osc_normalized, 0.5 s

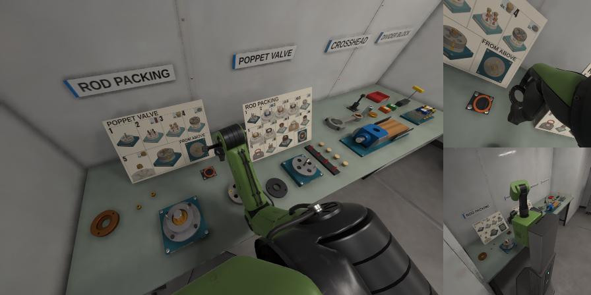R 497 -206 136, 0 0 -100, 97 -22 0, 27, tips 17 19 107, 16 77 108, 6 45 63, -10 43 56. Base. Head -26 49. Camera 122 -35 641, 59 -29 -75, -44 -90 0

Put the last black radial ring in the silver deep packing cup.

[0.004, 0.008, 0.003, 0.000, 0.000, 0.000, 0.75, 0.000, 0.000, 0.000, 0.000, 0.000, 0.000, 0.000, 0.000, 0.000, 0.000, 0.000, 0.000, -0.617, -0.078, 0.420, 0.000, 0.000]
